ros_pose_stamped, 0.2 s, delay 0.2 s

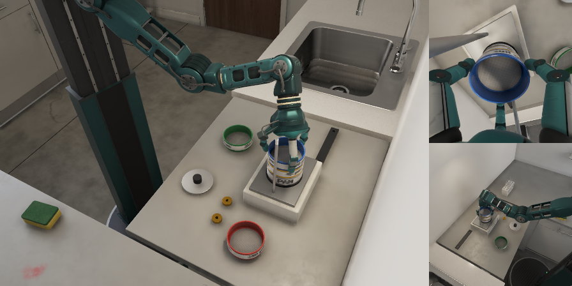R 602 189 160, 0 0 -100, -81 59 0, 99, tips 0 -60 153, 49 28 153, -49 28 153. Base. Camera 1045 -403 932, -56 43 -71, 66 75 -7
pose: {position: {x: 0.6022, y: 0.1890, z: 0.1600}, orientation: {x: -0.455, y: 0.890, z: -0.001, w: 0.001}}
gripper: {position: 0.0986}
thumb: {thumb_x: 0.0000, thumb_y: -0.0595, thumb_z: 0.1529}
index: {index_x: 0.0491, index_y: 0.0284, index_z: 0.1531}
middle: {middle_x: -0.0490, middle_y: 0.0283, middle_z: 0.1531}
base: {forward: 0.0000, left: 0.0000, turn_left: 0.000}

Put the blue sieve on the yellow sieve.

pose: {position: {x: 0.6024, y: 0.1887, z: 0.1796}, orientation: {x: -0.453, y: 0.891, z: -0.002, w: -0.002}}
gripper: {position: 0.1069}
thumb: {thumb_x: 0.0000, thumb_y: -0.0653, thumb_z: 0.1529}
index: {index_x: 0.0542, index_y: 0.0312, index_z: 0.1530}
middle: {middle_x: -0.0542, middle_y: 0.0312, middle_z: 0.1529}
base: {forward: -0.0002, left: 0.0000, turn_left: 0.000}
